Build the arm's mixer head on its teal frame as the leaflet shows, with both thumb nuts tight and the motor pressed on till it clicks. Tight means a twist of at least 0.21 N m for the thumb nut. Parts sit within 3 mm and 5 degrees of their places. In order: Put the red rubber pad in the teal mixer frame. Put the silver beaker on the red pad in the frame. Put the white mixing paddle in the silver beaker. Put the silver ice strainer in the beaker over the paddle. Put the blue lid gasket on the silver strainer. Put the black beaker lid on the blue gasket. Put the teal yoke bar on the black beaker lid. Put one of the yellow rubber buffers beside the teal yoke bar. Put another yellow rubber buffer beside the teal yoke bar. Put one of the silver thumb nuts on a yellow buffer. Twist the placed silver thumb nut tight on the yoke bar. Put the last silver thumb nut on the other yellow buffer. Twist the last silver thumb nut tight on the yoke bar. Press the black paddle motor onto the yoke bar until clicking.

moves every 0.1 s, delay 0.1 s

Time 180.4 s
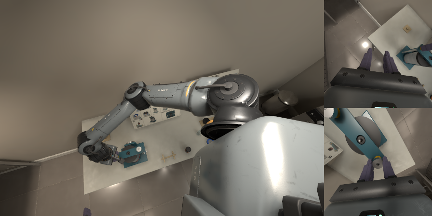C563 R429702268500600500479500402029e475611319 L411678205451581533556500583034e454588111

hold
R499500500500500500510
R499500500500500500509
hold
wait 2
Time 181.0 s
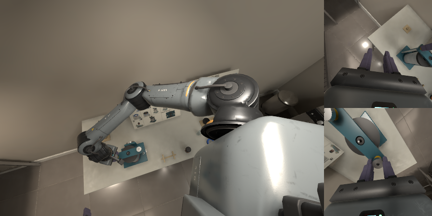C563 R429702267500600500477500403029e475611319 L411678205451581533556500583034e454588111

hold
R501501500500496500500
R501500500500478500500
R500500500500458500500
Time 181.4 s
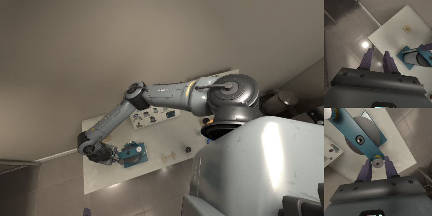C563 R428703268500600500479500402038e475611319 L411678205451581533556500583034e454588111

R500500500500450500500
R500500500500449500500e492486501
R500500500500449500500
R499499500500449500500
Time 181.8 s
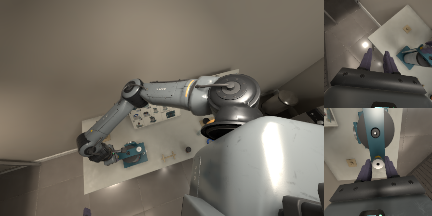C563 R429703268500600500548500412038e473606319 L411678205451581533556500583034e454588111

R500500500500449500500
R500500500500450500500
R501500500500450500500e491484497
R500500500500449500500
